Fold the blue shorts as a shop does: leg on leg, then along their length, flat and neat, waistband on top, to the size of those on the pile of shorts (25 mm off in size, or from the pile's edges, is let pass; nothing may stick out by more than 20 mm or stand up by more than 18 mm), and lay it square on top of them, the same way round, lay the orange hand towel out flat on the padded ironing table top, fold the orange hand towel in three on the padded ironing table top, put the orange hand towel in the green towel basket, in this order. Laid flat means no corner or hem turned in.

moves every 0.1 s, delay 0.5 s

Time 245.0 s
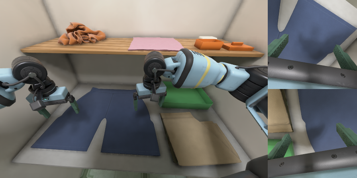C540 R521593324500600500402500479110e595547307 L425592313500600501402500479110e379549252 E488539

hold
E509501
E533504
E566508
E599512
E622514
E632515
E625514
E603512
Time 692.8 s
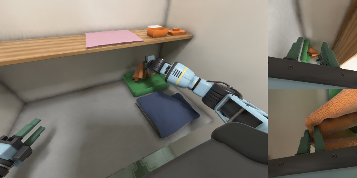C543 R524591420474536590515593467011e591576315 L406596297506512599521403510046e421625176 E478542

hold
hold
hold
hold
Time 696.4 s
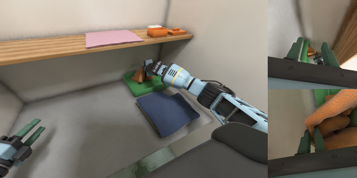C543 R524604421477549584521587455011e587575317 L406596297506512599521403510046e421625176 E478542

R505512488491500496500
R505513488490500496500
R505512488489500496500
R505512488489500495500
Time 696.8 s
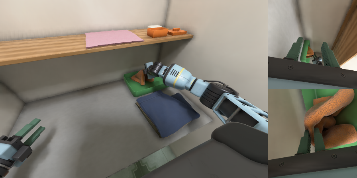C543 R527609416480559579525581446010e589575316 L406596297506512599521403510046e421625176 E478542

R505512489490500495500
R505512489490500495500
R505511488490500496500
R505510489490500496500
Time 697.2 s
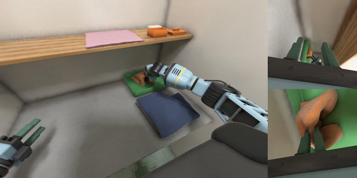C543 R529615411484570569529570435010e590574316 L406596297506512599521403510046e421625176 E478542

R505509491491500496500
R503508492492500496500
R503507492493500497500
R503506493493500497500
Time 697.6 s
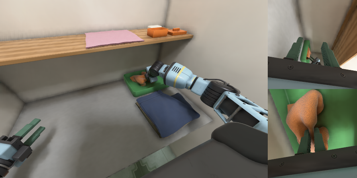C543 R531620406489581558534558426010e588573317 L406596297506512599521403510046e421625176 E478542

R503506494494500497500
R502506495495500497500
R502506495495500498500
R502504496495500498500
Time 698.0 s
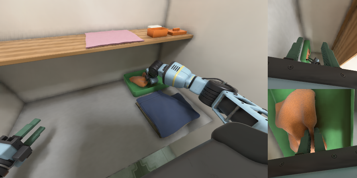C543 R533623402494587548537547420010e587573318 L406596297506512599521403510046e421625176 E478542

R503504497496501498500
R502504497496501498500
R501504497496500498500
hold
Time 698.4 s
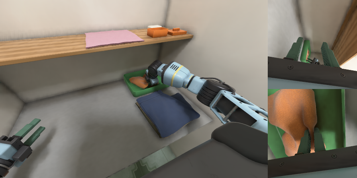C543 R534626400497591541539539416010e584572318 L406596297506512599521403510046e421625176 E478542

R500500499
hold
hold
hold
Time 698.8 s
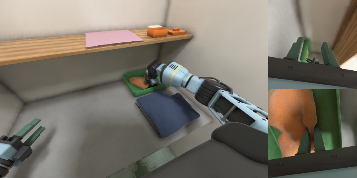C543 R535628398500594535539533414010e582572319 L406596297506512599521403510046e421625176 E478542

R499498502502500501500
R498495504505500503500
R498493505506500503500
R498493506507500503500
R497492507507500504500
R497490507508500504500
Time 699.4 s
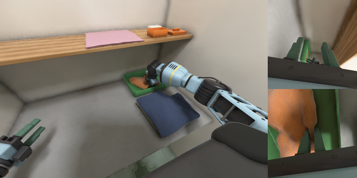C543 R535628398500593536539533414010e583572319 L406596297506512599521403510046e421625176 E478542

R497488507509500504500
R496489506509500504500
R496487507510500505500
R496486508510500505500e510497498
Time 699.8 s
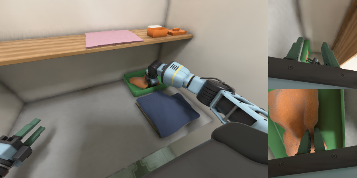C543 R534625401496590544538543418010e586573318 L406596297506512599521403510046e421625176 E478542

R497485508510500505500
R497484507511499505500
R497481507511500505500
R497479507511500505500
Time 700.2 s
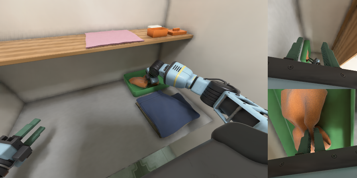C543 R532620404490583555535555424010e590573317 L406596297506512599521403510046e421625176 E478542

R495476507512500505500
R495474507512500505495
R495472507512500506500
R495472506512500505500
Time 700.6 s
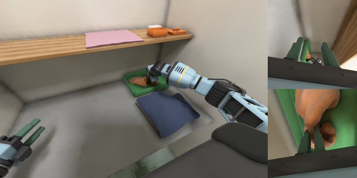C543 R531613407484572568530569434010e594572315 L406596297506512599521403510046e421625176 E478542

R494473505511500505500
R495476504510500505500
R494481503509500504500
R493485502508500503500
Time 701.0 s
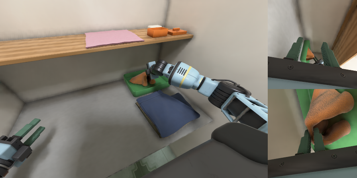C543 R529602410479558579524581447009e597572314 L406596297506512599521403510046e421625176 E478542

R487488499507499503500
R482489496506499503500
R477491493505499502500
R473492491
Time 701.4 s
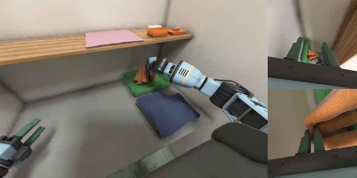C543 R526591412475544586518590460009e597573314 L406596297506512599521403510046e421625176 E478542

R469494489502499501500
R468494488502499501500e482501505
R468496487
R468496487501499501500
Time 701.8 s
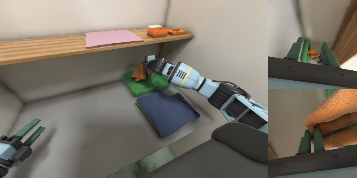C543 R520585411473535590515594468009e594575315 L406596297506512599521403510046e421625176 E478542

R469499487
R471499488500499500500
R471500489
R472500489500499500500
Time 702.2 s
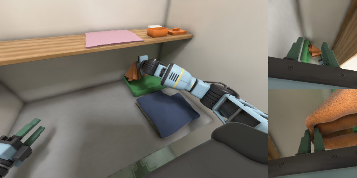C543 R507583406471532590514595471009e586576317 L406596297506512599521403510046e421625176 E478542

R472501488500499499500
R472500488
R473501488500499500500
R474501489e480498501
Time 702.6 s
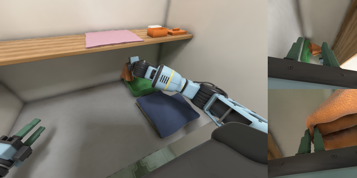C543 R493582400470533590514594471009e576577318 L406596297506512599521403510046e421625176 E478542

R475501489500499500500
R475501489
R476503489500499500500
R478502490500499500500
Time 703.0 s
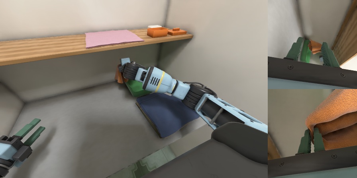C543 R481583395469534589516594470009e567578318 L406596297506512599521403510046e421625176 E478542

R480502491
R481502492500499499500
R488501495
R497500498500500500500
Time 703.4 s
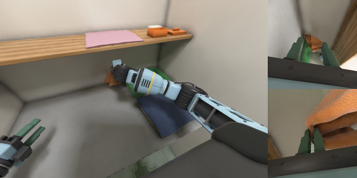C543 R470584390468534588516594469009e558578318 L406596297506512599521403510046e421625176 E478542

R501500500
hold
hold
hold
